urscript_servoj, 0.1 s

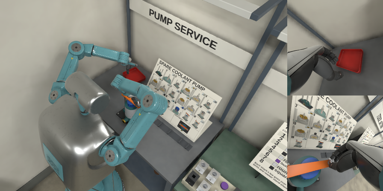R joints 150 10 -107 115 -74 95 -42, 424 -62 210, 0 0 -100, 71 -71 0, 8, tips 15 35 124, 24 58 125, 7 58 125. L joints 133 32 -120 93 77 -80 99, 623 243 153, 0 0 -100, -76 -65 0, 38, tips 15 -20 124, 23 -74 125, 6 -73 125. Torso joints 202. Base. Camera -157 -635 1240, 48 44 -76, 70 -71 3
servoj([2.6125, 0.1691, -1.8710, 2.0013, -1.2893, 1.6560, -0.7277]) # right
rq_move(233) # right
set_thumb([0.015, 0.035, 0.124]) # right
set_index([0.024, 0.058, 0.125]) # right
set_middle([0.007, 0.058, 0.125]) # right
servoj([2.3228, 0.5662, -2.1026, 1.6217, 1.3496, -1.4001, 1.7283]) # left
rq_move(154) # left
set_thumb([0.015, -0.020, 0.124]) # left
set_index([0.023, -0.074, 0.125]) # left
set_middle([0.006, -0.073, 0.125]) # left
set_torso([0.202])
set_base([0.000, 0.000, 0.0000])

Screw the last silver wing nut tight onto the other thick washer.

servoj([2.6033, 0.0942, -1.9069, 1.8762, -1.1522, 1.7408, -0.5338]) # right
rq_move(255) # right
set_thumb([0.019, 0.065, 0.111]) # right
set_index([0.021, 0.044, 0.120]) # right
set_middle([0.005, 0.044, 0.118]) # right
servoj([2.3232, 0.5658, -2.1023, 1.6228, 1.3498, -1.4007, 1.7295]) # left
rq_move(153) # left
set_index([0.024, -0.074, 0.125]) # left
set_base([0.000, 0.000, -0.0001])
